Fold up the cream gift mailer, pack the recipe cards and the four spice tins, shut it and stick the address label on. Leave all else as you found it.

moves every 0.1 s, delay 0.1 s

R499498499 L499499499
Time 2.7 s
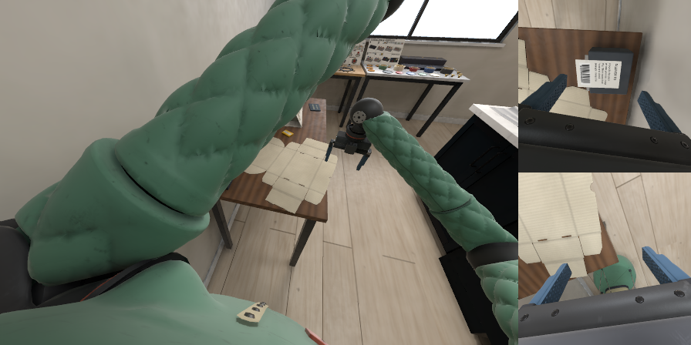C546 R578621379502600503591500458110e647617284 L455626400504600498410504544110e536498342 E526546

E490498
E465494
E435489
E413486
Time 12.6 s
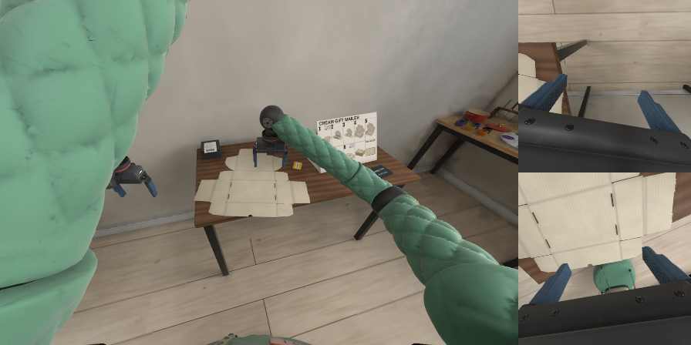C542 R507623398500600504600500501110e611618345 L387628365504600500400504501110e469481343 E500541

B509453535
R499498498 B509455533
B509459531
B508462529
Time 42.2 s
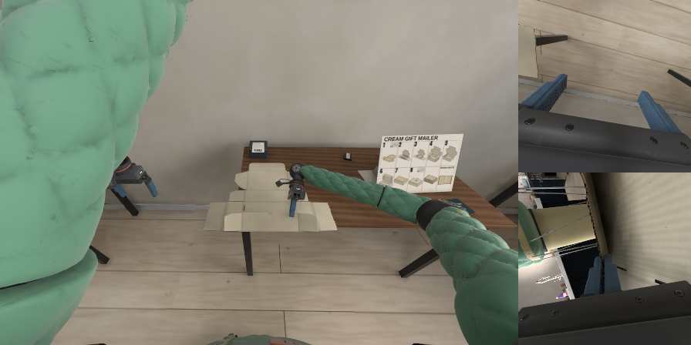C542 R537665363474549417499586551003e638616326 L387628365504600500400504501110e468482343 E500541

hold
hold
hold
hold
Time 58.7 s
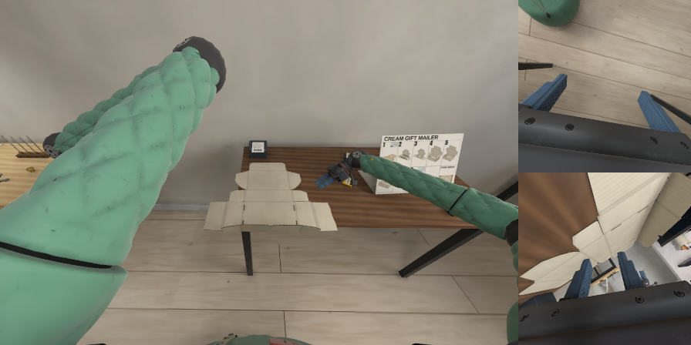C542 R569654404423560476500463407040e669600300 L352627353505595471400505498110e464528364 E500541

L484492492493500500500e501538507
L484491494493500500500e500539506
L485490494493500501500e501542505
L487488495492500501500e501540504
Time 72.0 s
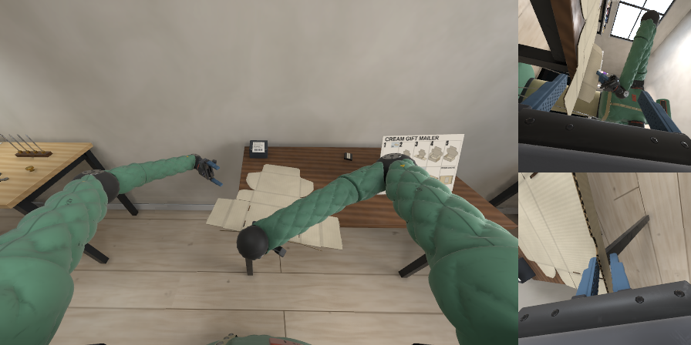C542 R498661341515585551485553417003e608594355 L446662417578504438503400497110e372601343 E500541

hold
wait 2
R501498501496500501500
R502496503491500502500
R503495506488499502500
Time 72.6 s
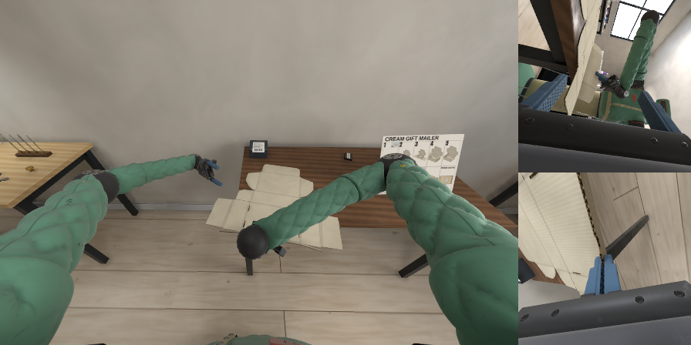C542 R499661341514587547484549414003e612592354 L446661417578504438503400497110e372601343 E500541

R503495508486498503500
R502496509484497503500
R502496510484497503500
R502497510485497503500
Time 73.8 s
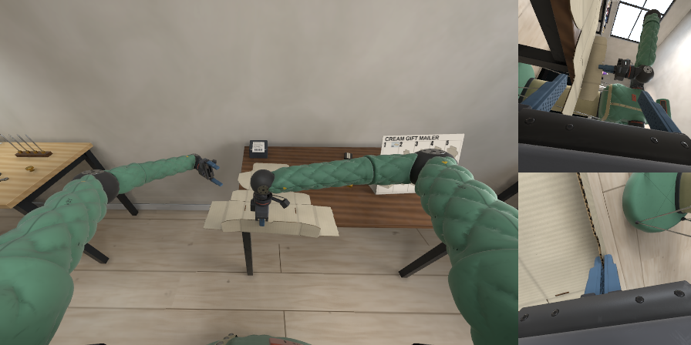C542 R500661355503598481497482402003e626586348 L445661417578504438503400497110e371601343 E500541

R501501509484497501500
R500501508484497500500
R500502507484498500500
R501503506484499500500
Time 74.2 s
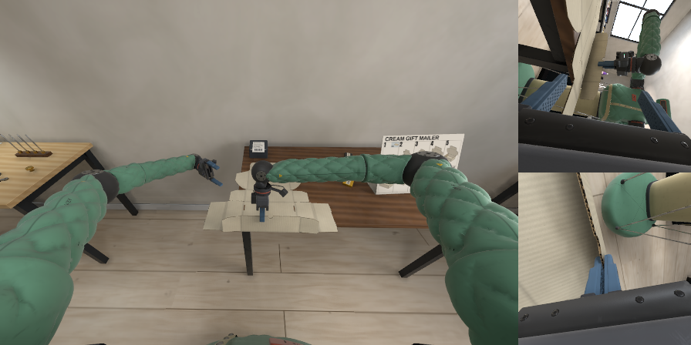C542 R499663360504591459501459409003e622589349 L445661417578504438503400497110e371601343 E500541

R501503506484500500500
R501503506484500500500
R501504506484500500500e483513504
R501505505484500500500
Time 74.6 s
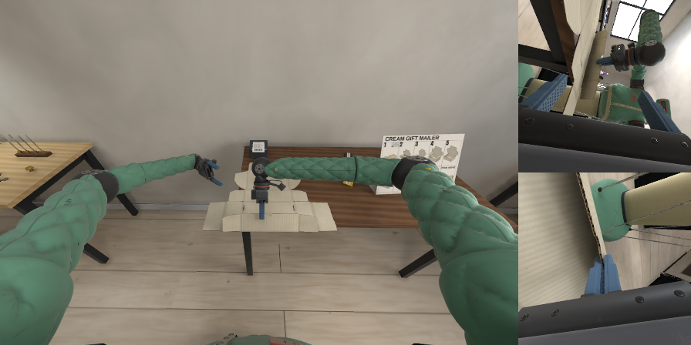C542 R500665363504578438501438422003e617594350 L445661417578504438503400497110e371601343 E500541

R501505505484500500500
R501506504484500500500
R501506504485500500500
R501504502488500500500
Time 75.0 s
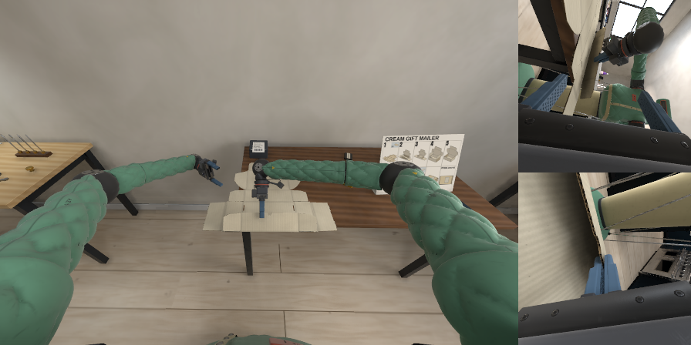C542 R500669365504561421501421439003e612601350 L445662417578504438503400497110e371601343 E500541

R501504502492500500500
R501504501495500500500
hold
hold
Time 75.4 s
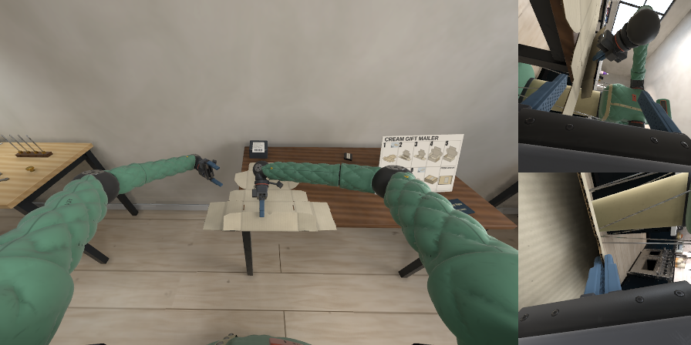C542 R500670366503553416502415447003e609603351 L445662418578504438503400497110e372601344 E500541

hold
hold
hold
hold
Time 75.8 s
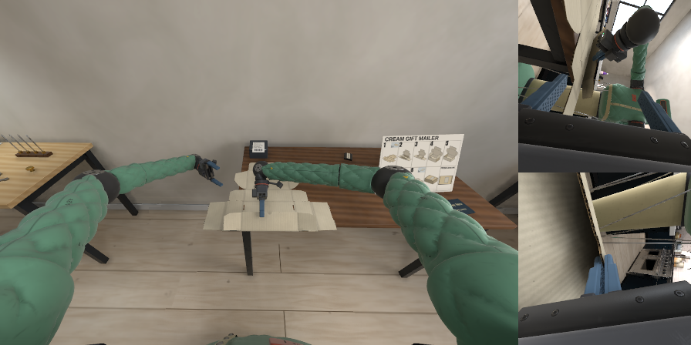C542 R500670366503553415501415447003e609603351 L445662417578504438503400497110e372601344 E500541

hold
hold
hold
hold
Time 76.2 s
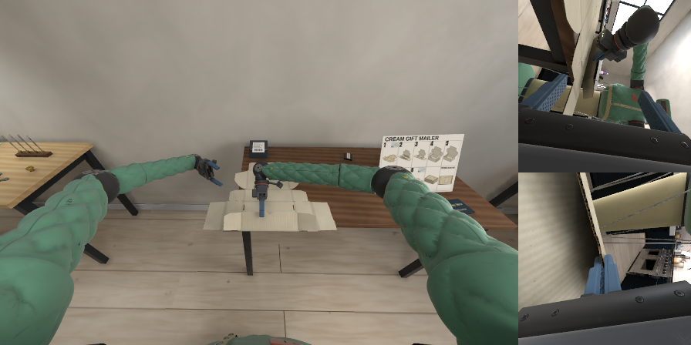C542 R500670366503553415501415447003e609603351 L446662417578504438503400497110e372601343 E500541

hold
hold
R501499496504500500500
R500497495509500500500
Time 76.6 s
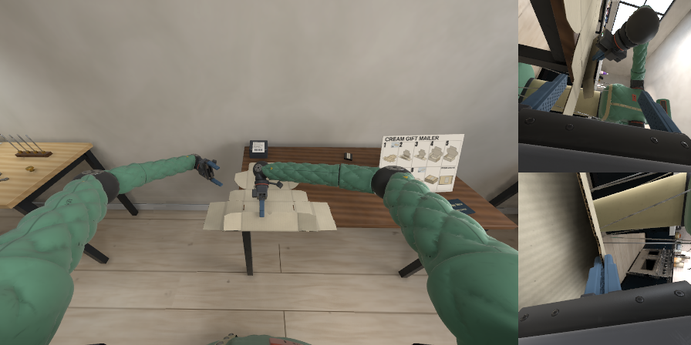C542 R500670366503553415501415447003e610603351 L446662417578504438503400497110e372601343 E500541

R500494493514500500500
R501492492517500500500
R501492491518500500500
R500492492517500500500
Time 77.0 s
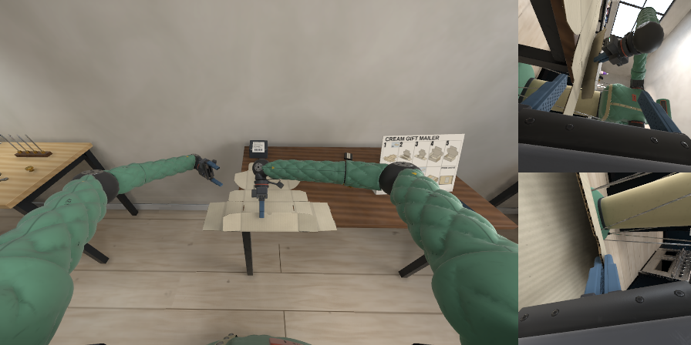C542 R500667364504570429501429430003e616596350 L445662417578504438503400497110e371601343 E500541

R501493492518500500500e509484501
R501494492517500500500e508484501
R501494492517500500500
R501494492517500500500
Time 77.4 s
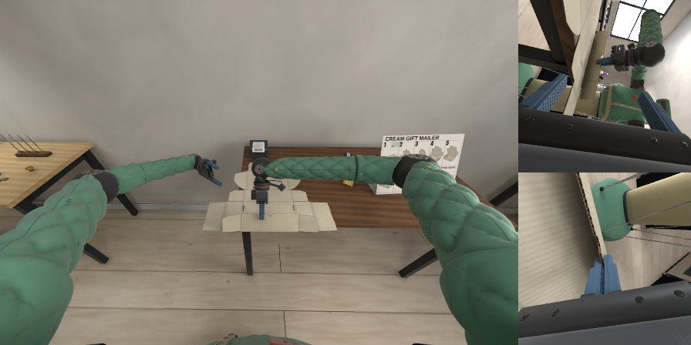C542 R500664361504586450501450414003e621589350 L445661417578504438503400497110e371601343 E500541

R501495491517500500500
R502497490517500500500
R502497490517500500500
R502497490517500500500
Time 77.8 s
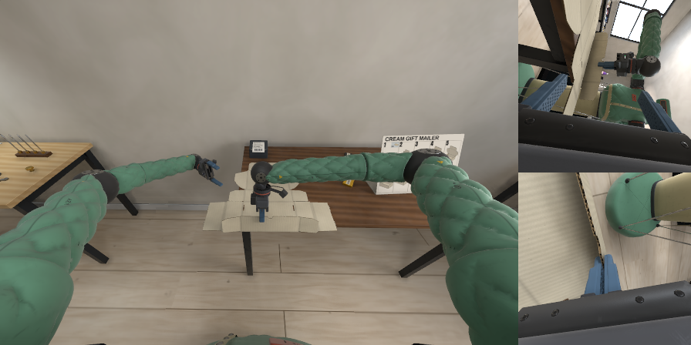C542 R500662358504597474501474403003e625584349 L445661417578504438503400497110e371601343 E500541

R501498489517500500500
R501499489518500500500
R501499490518500500500
R501499490516499500500
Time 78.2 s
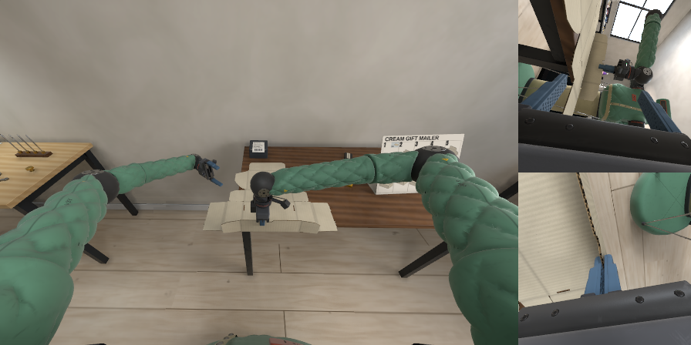C542 R500660353504600501501501400003e626583349 L445661417578504438503400497110e371601343 E500541

R500500492513499500500e495500503
R500500495509500500500
R500499497
hold
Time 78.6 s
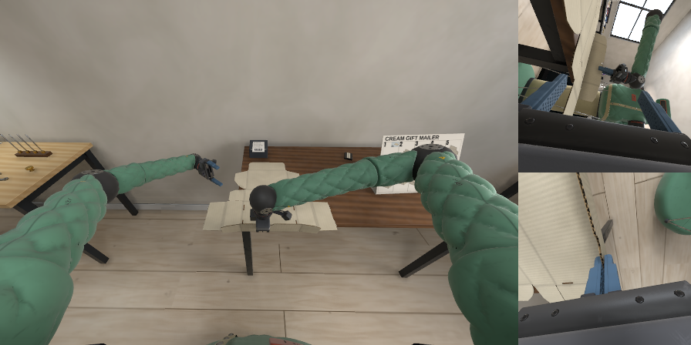C542 R500659351504598518501518402003e625582350 L445661417578504438503400497110e371600343 E500541

hold
R501499499501500500538
hold
hold
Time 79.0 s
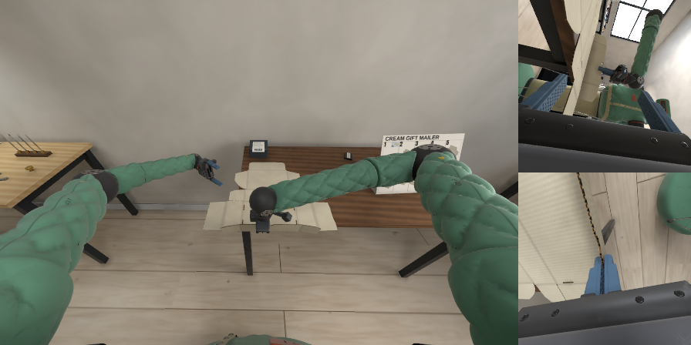C542 R500659351504598519501519402019e624582350 L445661417578504438503400497110e371600343 E500541

hold
hold
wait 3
R501486497 L502501498500500500494e516504506
R503474496 L503504497500500500484
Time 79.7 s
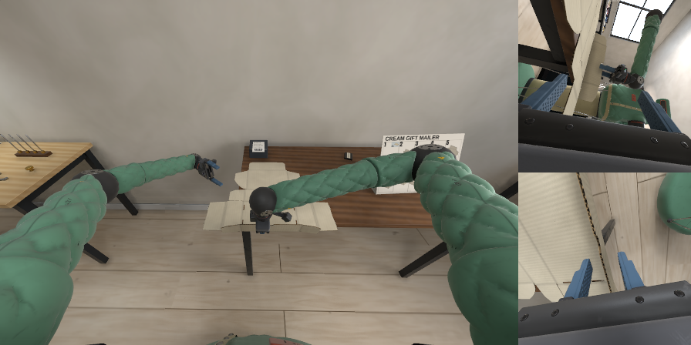C542 R500659350504598519501519402041e625581350 L445661417578504438503400497110e372600343 E500541

R513470501498500504500 L505507495
R525474508495500508500 L506510493500500500491
R534480515494501510500 L507509494
R538488518494501512500 L506509495501500500490
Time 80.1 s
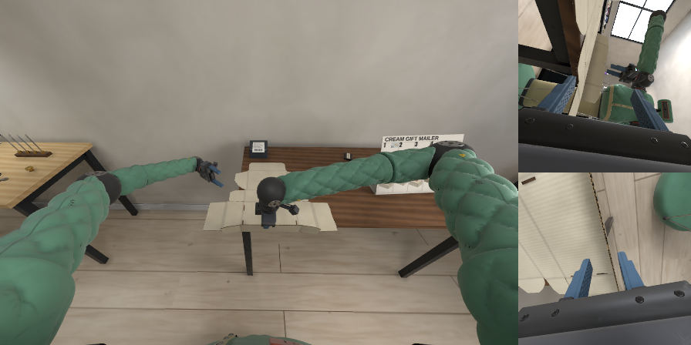C542 R507648353497599515499515401041e641575341 L447666415578503438502400498085e373603343 E500541

R540493520493501513500 L506511495
R539493521493501513500e547495456 L506511494500500500490
R538492520493501512500 L505511495
R538491520493501512500 L504511495500500500490
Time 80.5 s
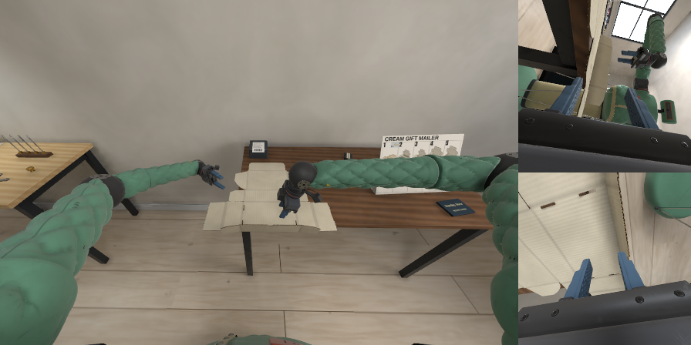C542 R523645362478597505496504400041e661573321 L449671414578504438502400497065e374606343 E500541

R538492520493501513500 L506510494
R538494522494501513500 L507509493500500501491
R535500524493501513500 L509507491
R533506528492502514500 L510506489500500500495
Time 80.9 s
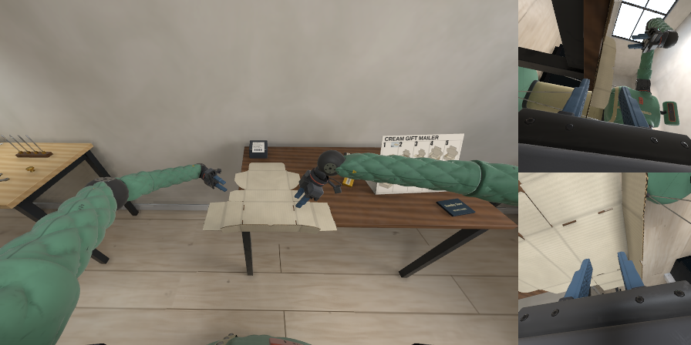C542 R541642372460592496495493400041e673573305 L452676412578504438503400497046e375609343 E500541

R530511530492502514500e504511491 L511505489
R529512531493501514500 L511503489e508504502
R527511531493501514500 L511500489
R526510531493501514500 L511499489500500500495
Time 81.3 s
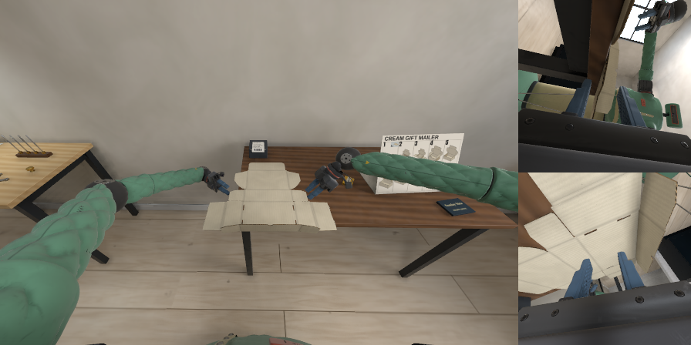C542 R555647386441580486496480402041e675578300 L457678407578504438503400497041e374609342 E500541

R526510530493501514500 L512500488
R526509530493501513500 L511499490
R520507524494501510500 L509498492
R512504516496501507500 L505499494
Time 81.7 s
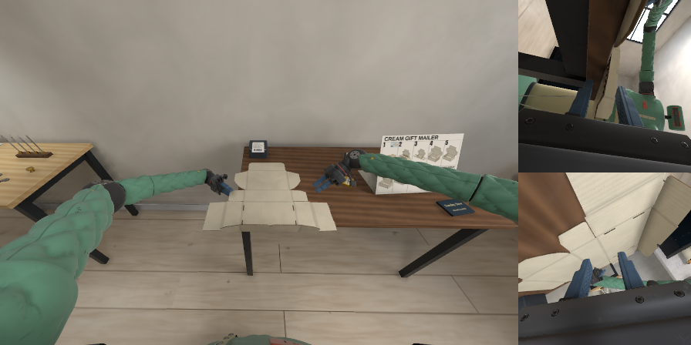C542 R567652399426564479500469405041e672586302 L462678403578504438503400498036e372609341 E500541

R505501507 L502499496
L500498497501500500503
hold
L499498499
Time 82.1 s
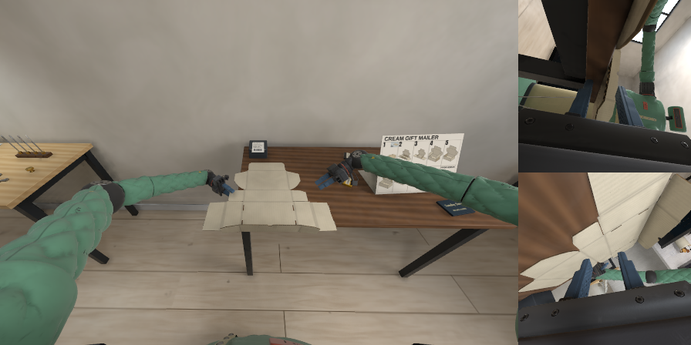C542 R569653402423560478501467406041e671587302 L463678402578504438503400497037e372609340 E500541

L499499500500500500496
hold
hold
hold
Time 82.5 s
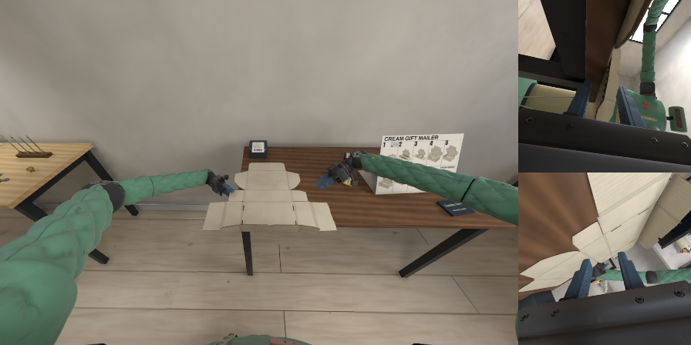C542 R569654403424561478501467406041e671587303 L463678402578504438503400497035e372609341 E500541

hold
hold
R498498499
R497498499
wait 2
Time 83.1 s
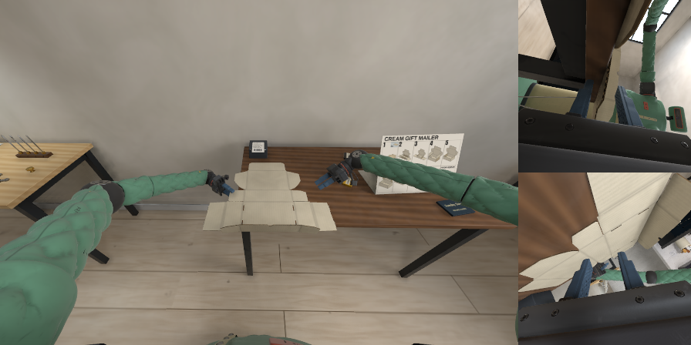C542 R569653403424561478501467406041e671587303 L463678402578504438503400497035e372609341 E500541

hold
L499499498500500500465
hold
hold
L500498499
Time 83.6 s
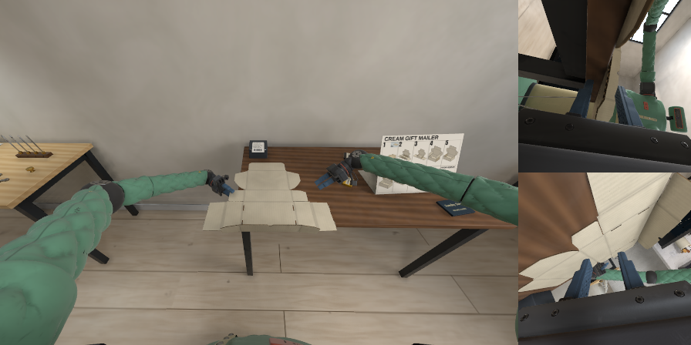C542 R569653403424561478500467406041e671587303 L463678402578504438503400497014e372609340 E500541

hold
hold
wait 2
L499497499503500499500
L500496498507500499500
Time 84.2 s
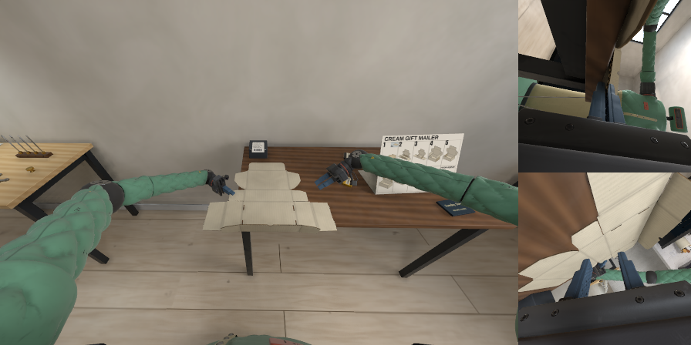C542 R569653403424561478500467406041e671587303 L463678402578505438503400495002e372609340 E500541

L500495498511500500500
L499495498513500500500
L499494498514500500500
L499494498515500500500e496491502
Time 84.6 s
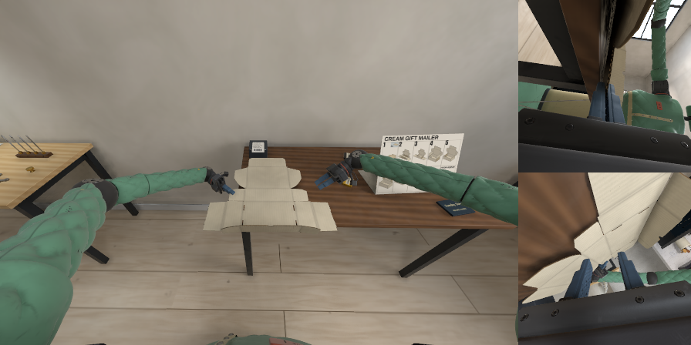C542 R569653403424561478501467406041e671587303 L464677402578515439503402478002e367606339 E500541

L499494498515500500500e496490501
L499494498515500500500e495492500
L499494497515500500500
L499495497515500501500
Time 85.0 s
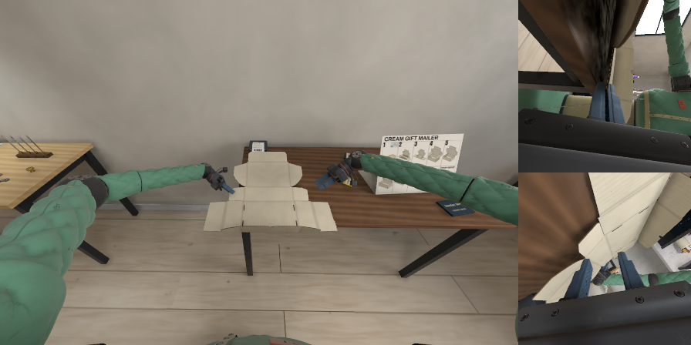C542 R569653403424561478500467406041e671587303 L464674402578526444502409460002e362601338 E500541

L499494497516500501500
L498495497516500500500
L498496497516500500500
L499495496515500501500
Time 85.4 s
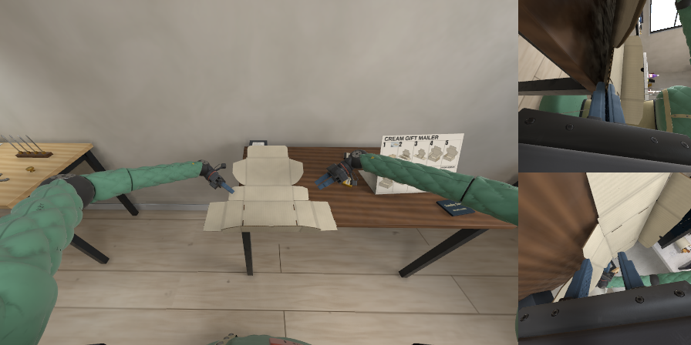C542 R569653403424561478500467406041e671587303 L464672402579537451502419441002e356597335 E500541

L499495496515500501500
L499495495515500501500
L499495495516500500500e492492496
L499495495516501500500e493493496
